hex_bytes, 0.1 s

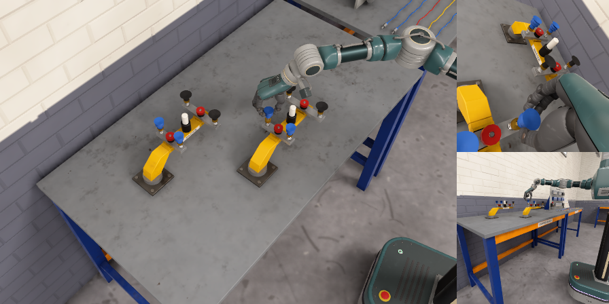R 109 1116 950, 0 100 -1, -100 0 -3, 22, tips 16 26 125, 24 64 125, 6 63 125, -10 43 56, -22 42 51. Base. Camera 2155, -1 82 58, 100 2 0

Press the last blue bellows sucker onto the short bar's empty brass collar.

805807815800800800ECE800800800800800800800800800800800800800800800800800800
